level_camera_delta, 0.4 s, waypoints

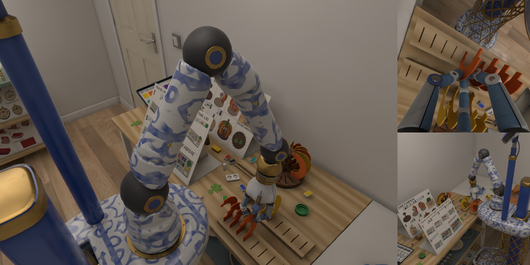R 127 712 499, -17 98 -12, -60 -1 80, 4, tips 0 -11 148, 10 6 146, -6 5 147. Base. Camera 821, -4 60 80, 100 6 0

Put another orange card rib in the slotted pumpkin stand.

R500488499500500500535t500532476i464479467m534480465 B500500500
